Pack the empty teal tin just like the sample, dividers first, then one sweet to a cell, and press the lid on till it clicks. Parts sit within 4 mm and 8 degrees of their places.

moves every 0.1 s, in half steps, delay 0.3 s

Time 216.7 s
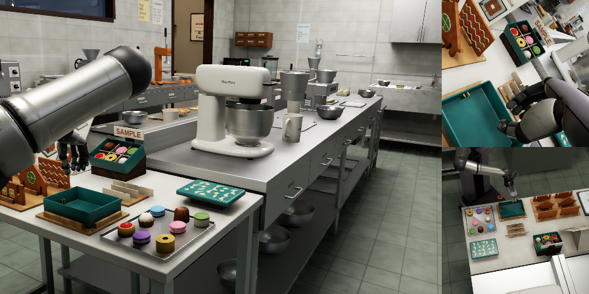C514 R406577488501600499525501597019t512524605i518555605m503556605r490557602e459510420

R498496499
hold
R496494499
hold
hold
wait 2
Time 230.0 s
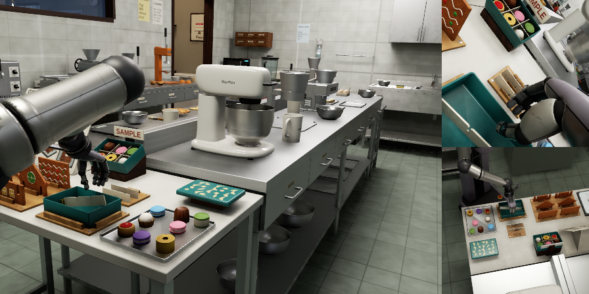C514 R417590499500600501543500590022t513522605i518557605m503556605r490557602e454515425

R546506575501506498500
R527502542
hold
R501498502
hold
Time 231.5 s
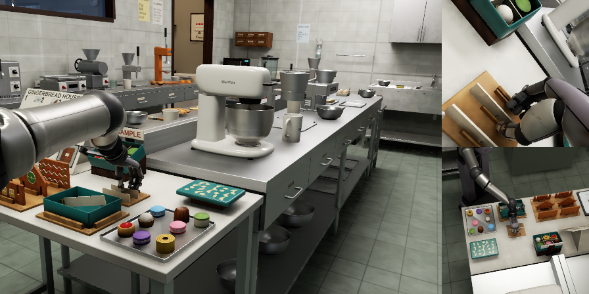C514 R433603524501600498551501586022t513522605i518557605m503556605r490557602e442531435

hold
R497498497
hold
hold
R499496498
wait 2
Rt500506500i500496500m500496500r500495500
hold
Ri500496500m500496500r500495500
Rt500505500i500495500m500496500r500494500
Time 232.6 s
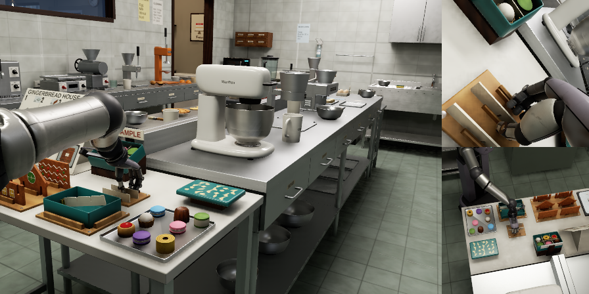C514 R433603524501600498551501586022t513522605i518557605m503556605r490557602e442532435

Rt500505500m500496500r500495500
Ri500495500m500496500r500494500
Rt500505500i500495500m500495500r500494500
Rt500505500i500495500m500495500r500495500
Ri500495500m500495500
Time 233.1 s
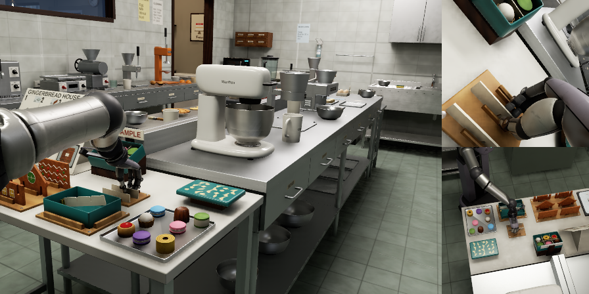C514 R433603524501600498551501586007t513530605i518550605m503550605r490548602e442532435

Rt500502499i500496500m500497500r500498499
Rt500507497i500498498m500500499r500497499
Rt501513495i499496497m501499498
Rt502517493i499494496m501498498
Rt502515494i499494498r501496498
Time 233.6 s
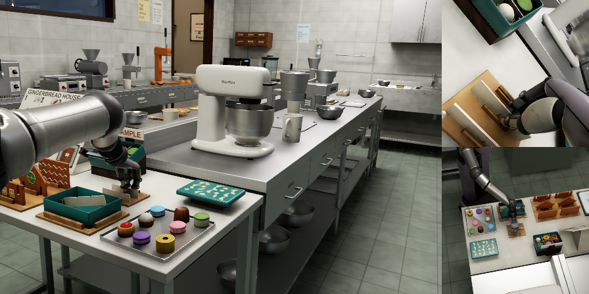C514 R433603524501600498551501586000t513532605i518544606m503544605r489544603e442532435

R499490498
R500474500t501514495i500494498
R502448499502506501500
R501418496502516501500
R490412472500534500500i499492497r500498499
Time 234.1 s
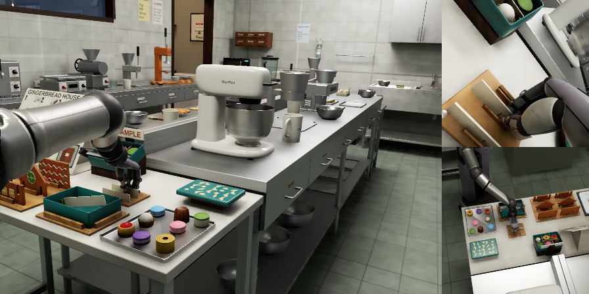C514 R433603524501600498551501586000t513534604i517544605m504545604r489544603e442532435

R469426436501554498500
R456454403501572496500
R451478387501580496500
R454490384501584496500
R455494386501584496500
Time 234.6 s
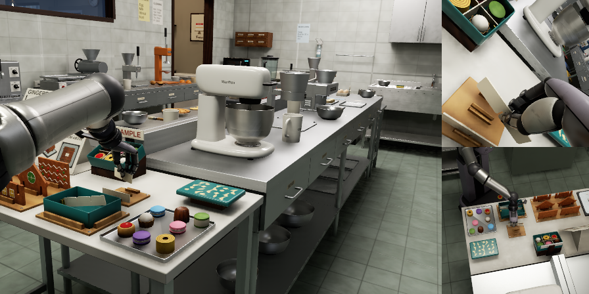C514 R431589519500600499567501574000t513535604i517546605m504544604r489542602e443522433

R457494387501584496500i500490496
R459494385501582496500e485490502
R463504393499572496500e491498503
R469520415499556498500
R478526443499538498500
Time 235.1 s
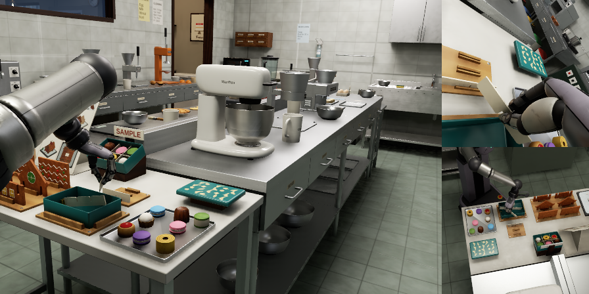C514 R423587495502600500597498523000t513535604i517545605m504544604r489542602e440514432

hold
R493510488
R497502495
hold
Rt500512495r501500500
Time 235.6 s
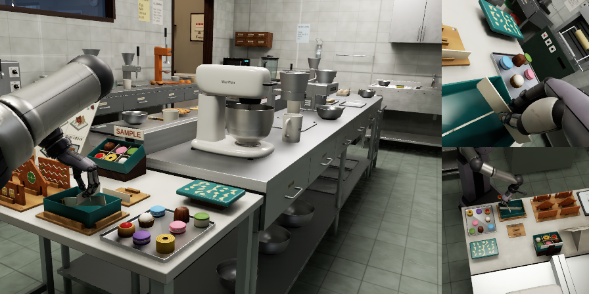C514 R418590481503600499600497491000t513535604i517545605m504544604r489542602e438514433

hold
hold
hold
R498500499
hold
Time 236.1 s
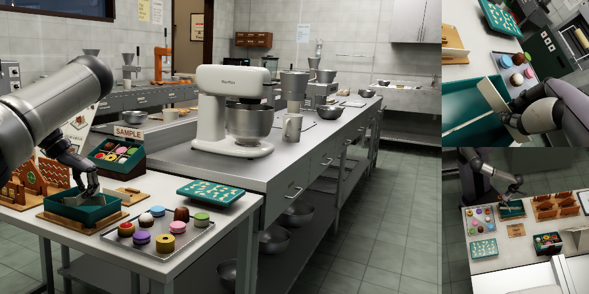C514 R418590481503600499600497491000t513535604i517545605m504544604r490542602e438515433

hold
R499500498
R498502501500498500500
R496506507499490496500
R494510513498486493500
R495518511
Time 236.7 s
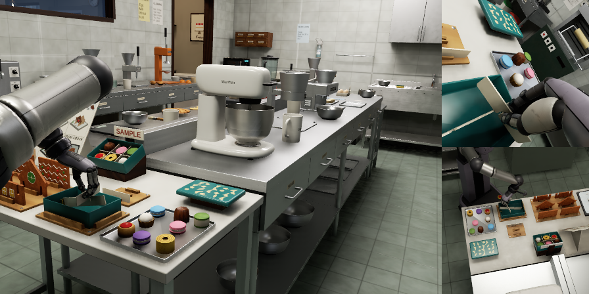C514 R418590481503600499600497491000t513535604i517545605m504544604r490542602e438515433

R496522507499502496500
R496522501501522498500
R494518498500538500500
R492518500500548500500
R491518502500546500500
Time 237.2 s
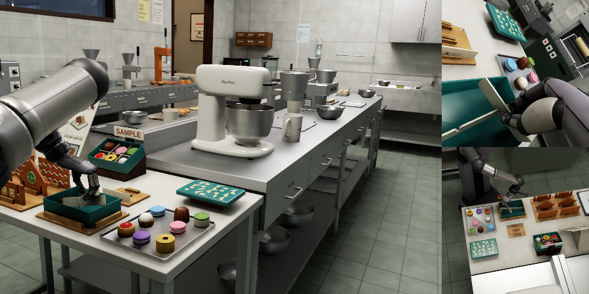C514 R418593483507600498600493496000t513535604i517545605m504544604r490542602e435516434

R493520502500534500500
R494524500499520502500
R496528499499510502500
R496530499t501513495i500492497
hold
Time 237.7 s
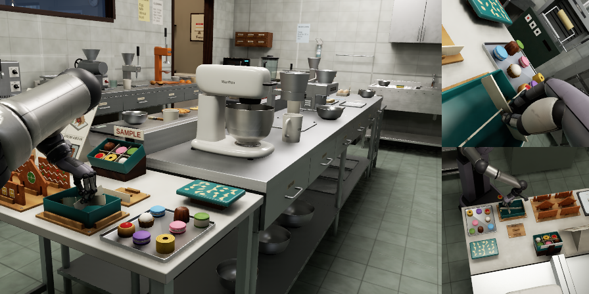C514 R417595483507600497595493468000t513535604i517545605m504544604r490543602e431522437

hold
R493526504
R489532507498500501500
R489538507
R491538508
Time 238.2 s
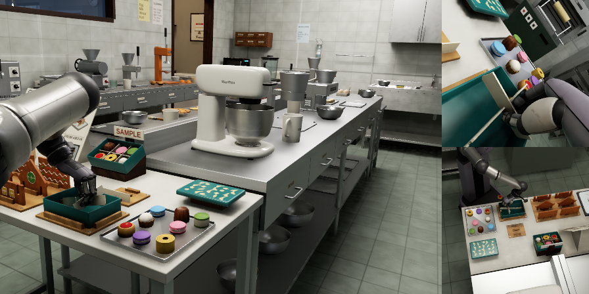C514 R417596482506600497593493464000t514536604i517546605m504545604r490543602e430523437

R492542506
R494542506
R496526505t500505498i500494498
R497512497t500501500i500497499m500500501
Rt500499501
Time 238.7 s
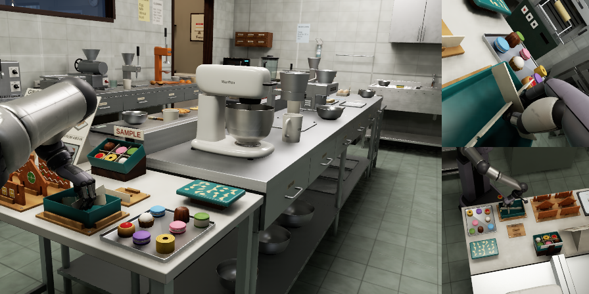C514 R416601483506600496593493464000t514540602i517545605m504545604r490543602e428527438

Rr499500500
R498502499t500502500
Rt500503499i499496499m500499500
Rt500505498i499495498m500498499
Rt500506498i499494498r500499500
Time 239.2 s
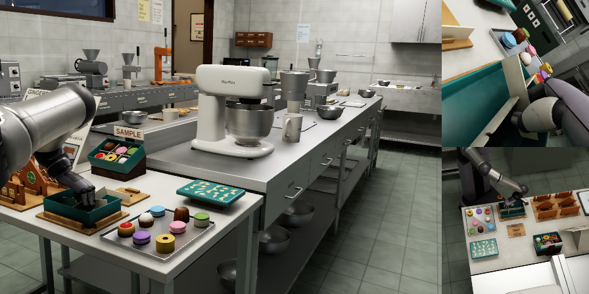C514 R416605483506600496593493464000t513539603i518545605m504544605r490542602e427529438

Rt500504498i500496498m500499499r500501500
Rt500495500i500502499m500505500r500506501
Rt500485501i500510500m500510500r500510500
Rt499482502i500512501m500512501r500513500
Rt499482502i500512501r500510500
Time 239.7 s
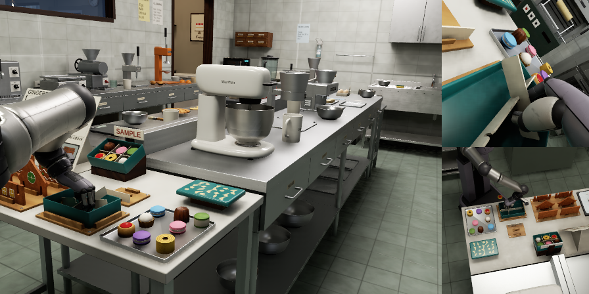C514 R416605483506600497593493464000t513540603i517544605m504544605r489542602e427529438

Rt499484501i500506500
Rt500486501i500502500
Rt500487501
R498492499i500499500
R498472501t500490502
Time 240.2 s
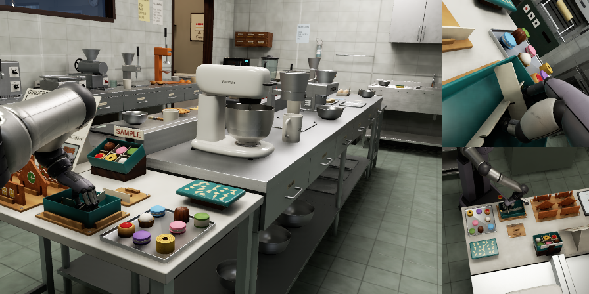C514 R416605483506600497593493464017t513527603i517557605m504556605r489556602e427528438

R498448501
R496422499t500503501
R500420508500486500500t500507500
R510434528499462502500t500508500
R523458549499438504500t500505499
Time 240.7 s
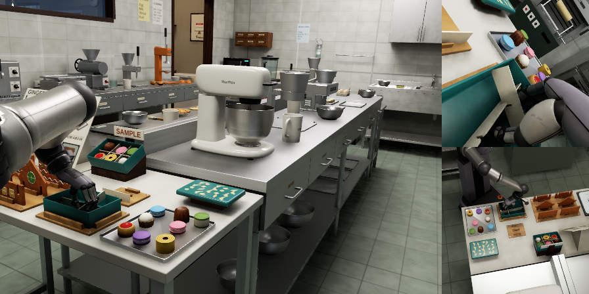C514 R416601484506600496593493464030t513514605i517557605m504556606r489557602e428526438

R530482559499424504500
R530496561499420504500
R527502556499418504500
R524502553499418504500
R524502551499416504500
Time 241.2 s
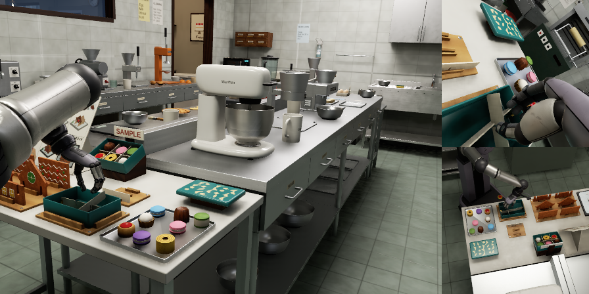C514 R418590491505600497600495492022t513522605i517557605m504556606r489557602e432518436

R524502551499416504500
R526502554501418504500
R530504561500418506500
R531506570500420506500
R529504563501436504500
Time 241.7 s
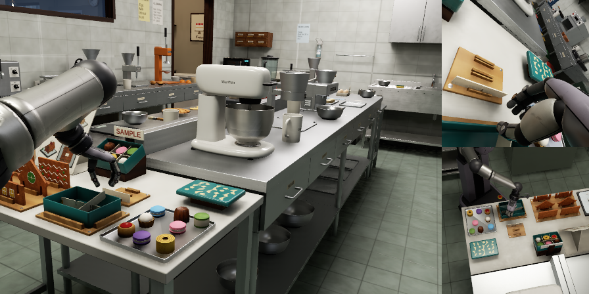C514 R424591503503600498587498549022t513522604i517557605m504556606r489557602e440517433

R519502541501460502500
hold
hold
hold
hold
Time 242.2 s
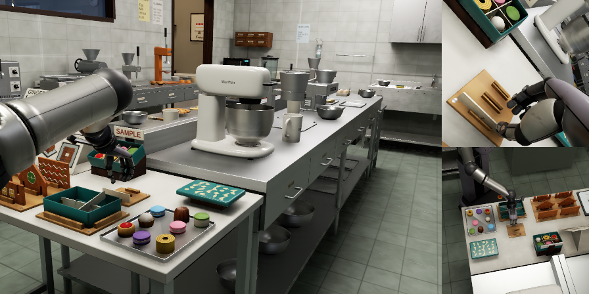C514 R429592516501600498552501585022t513522604i517557605m504556606r489557602e448520431

R498526491
R500552485
R501564484
R503554490
R502534494
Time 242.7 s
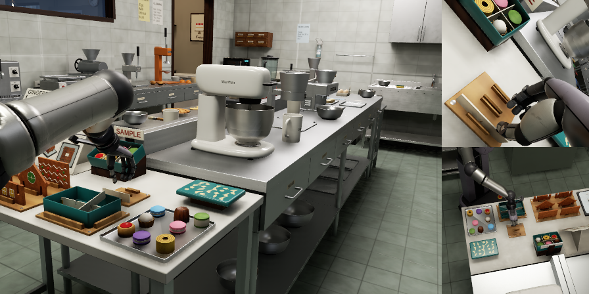C514 R429593517500600499550501586022t513522604i517557605m504556606r489557602e448521431

R499516498
hold
hold
hold
hold
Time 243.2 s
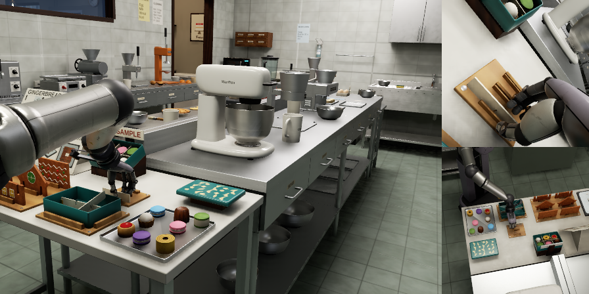C514 R430603515500600498550501586022t513522604i517557605m504556606r489557602e448525432

hold
R498496499
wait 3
R497496497t500503500i500496500m500495500r500495500
Rt500504500i500495500
Ri500495500m500494500r500494500
Rt500504500i500495500m500494500r500494500
Rt500504500i500495500m500494500r500494500
R498498499i500495500m500494500r500494500
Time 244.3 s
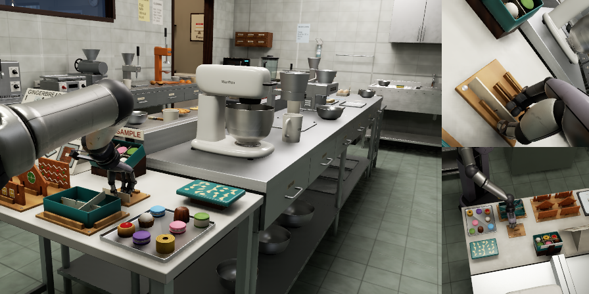C514 R430603515500600499550501586015t513524604i517553605m504552606r489552602e448525432

Rt500504500i500494499m500494499r500494500
Rt500504500i500494500
Rt499504500
Rm499500500
Rt500504498i500497498m500499499r500495500
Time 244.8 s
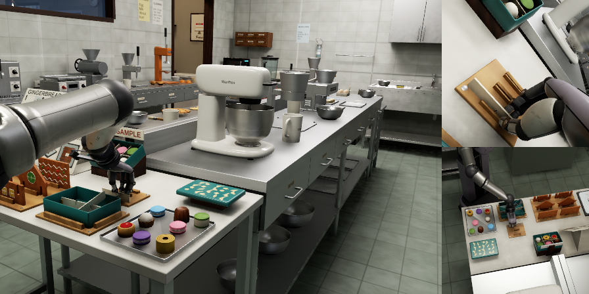C514 R430603515500600498550501586002t513529604i517545605m504544605r489544603e448525432

Rt501510496i500495497m500497498
R499496498t502514495i500493497m501495498r501496498
R497484497i499494497r501496498
R495466494501502498500r502495498
R492436493501510498500r501496498
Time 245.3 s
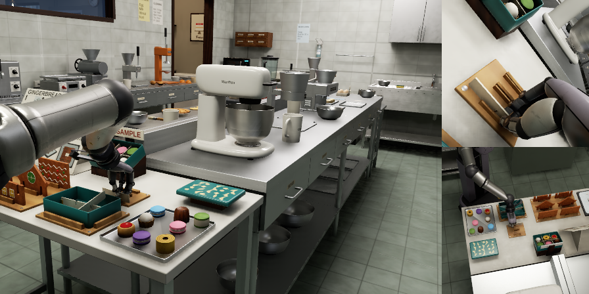C514 R430603515500600498550501586000t513531604i518542605m503543605r488541604e448525432

R486414490501524498500r501496498
R471418472502544499500i500491496r500499499
R454436453502562499500
R441462440501574498500
R436478437501580498500
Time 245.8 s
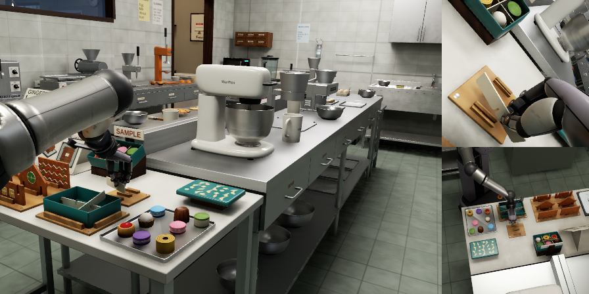C514 R429593514501600499557500582000t514533604i517544605m504541605r490538602e448521431

R436490437501582496500
R436496437501582496500
R432498429501582496500
R430500427501578498500
R439512433501566498500
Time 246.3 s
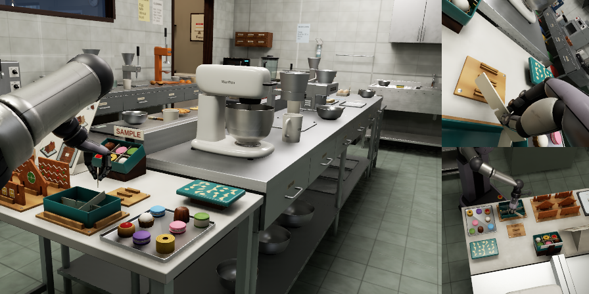C514 R418586502501600500591499542000t514533604i517544605m504541605r489539602e438514433

R453526448499552498500
R472526469499532498500t499512495i500492497
R486516485
hold
hold
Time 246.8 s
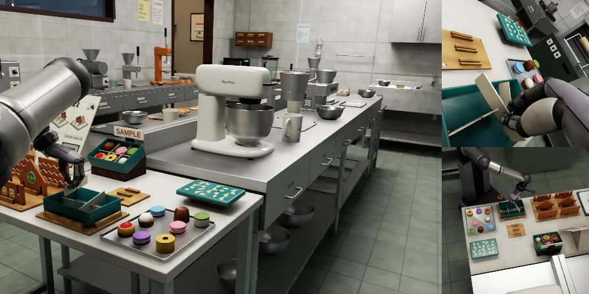C514 R406588489503600499600497495000t514533604i517543605m504541605r489539602e426516436

hold
R502502499500486500500e515502498
R504506499499476502500
R504512499499478502500
R502516499500492500500
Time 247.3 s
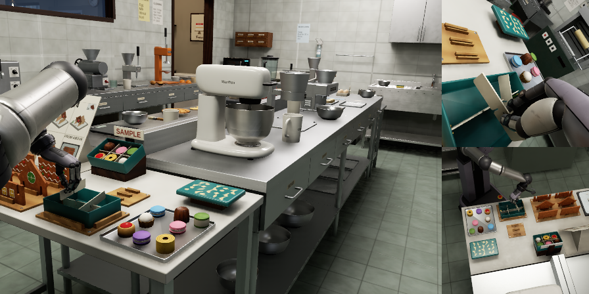C514 R405590488503600499600497491000t514533604i519543605m504541605r489539602e424518437

R498518499500516500500
R494518498500534500500
R492514500500546500500
R492512498500546500500
R494512500500538500500
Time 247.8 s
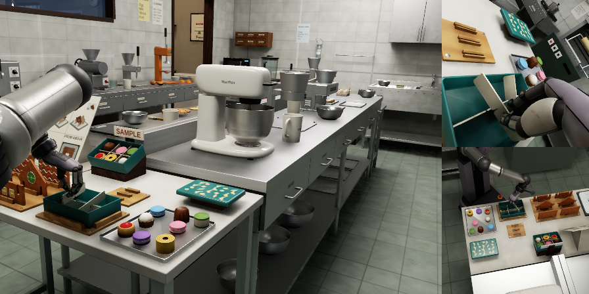C514 R406593488503600499600497496000t514533604i519543605m504541605r489539602e426519437

R494514498500524500500
R496516499500512500500
R496518499
hold
hold
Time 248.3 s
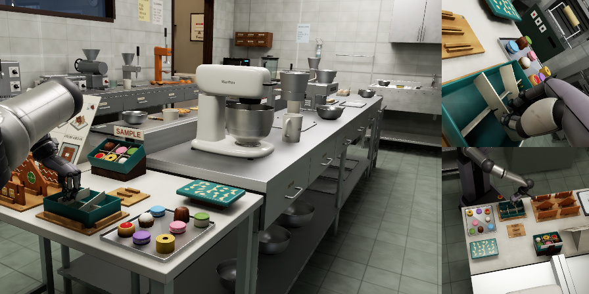C514 R405596488502600498595497470000t514533604i519543605m504541605r489539602e421526439

hold
hold
R501500498500502500500
R501504498500504500500
R501506498
R499510498
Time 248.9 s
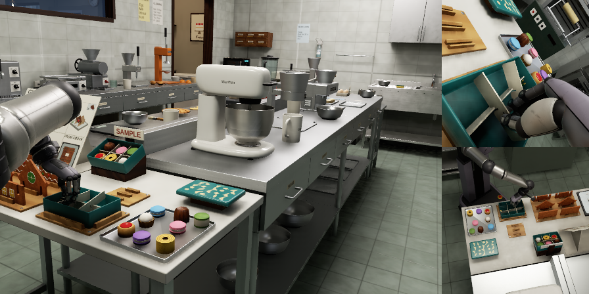C514 R404598488502600498595497469000t514533604i519543605m504541605r489539602e420527439

R499514498
R499518498
R499522498
R501524498
R501522498
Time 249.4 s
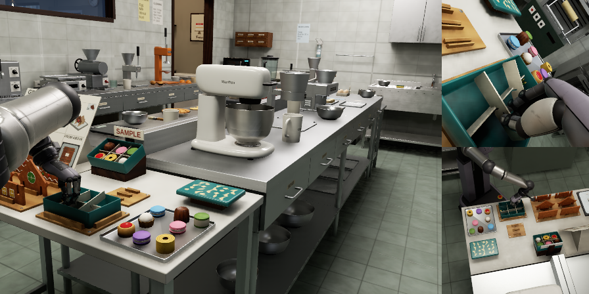C514 R405599488502600498594497467000t514533604i519543605m504541605r489539602e420528439

hold
hold
hold
R501508498493500504500
R501502498485500508500
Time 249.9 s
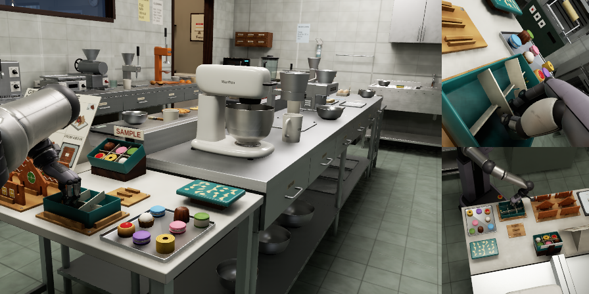C514 R405601488502600498594498467000t514533604i519543605m504541605r489539602e419529439

R500496500480502511500
R499492502480502511500
R500486500485502508500
R500480500492498506500
R501472498497492503500
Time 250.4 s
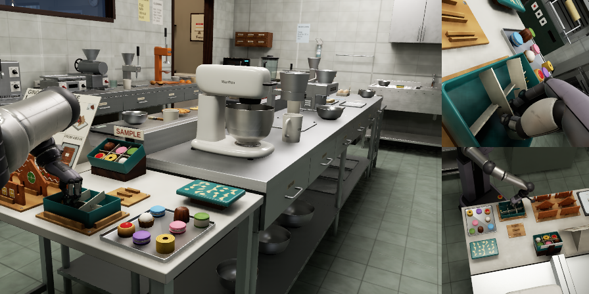C514 R405601488498600491594499467000t514533604i519543605m504542605r489539602e419530439

R503468497500484500500
R501462496500472500500
R503458497500464500500
R510450503500464500500
R517444512500468500500
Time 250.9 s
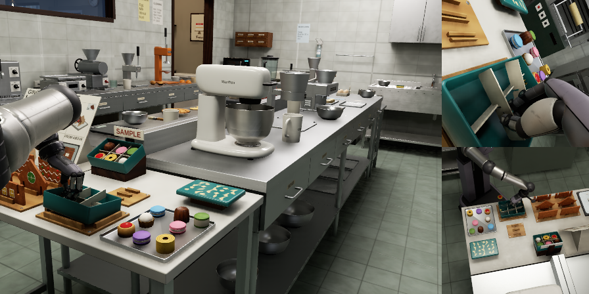C514 R405596488495599486596500471000t514533604i519544605m504542605r489539602e419529439

R539452529500458500500
R558468543500440500500
R566486551501424498500t499511496i498489496
R563494553501416498500i498490496m499499500
R558498549500414500500i498490496m500497498r501498499
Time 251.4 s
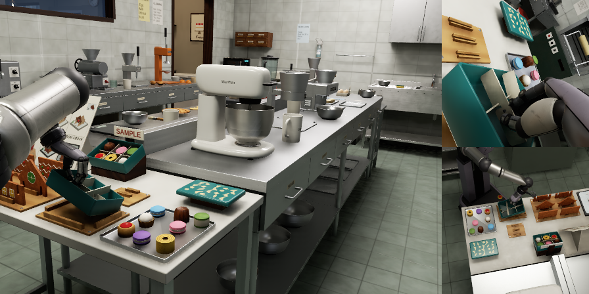C514 R409587491499599485600500498000t514533604i519545606m504540604r490538601e425521437

R553498545500412500500
R554498543502412501500
R556502542502414501500
R558512543502414501500
R557528540500418500500
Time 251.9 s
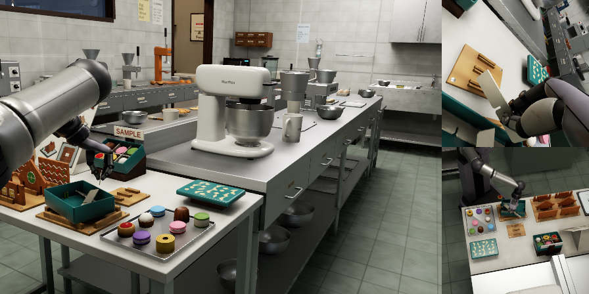C514 R422586503508599487583501555000t514533604i518544606m504541604r490538601e437516434

R543550532500434500500
R527564521502454501500
R511560512502476501500
R503546505
R500530500
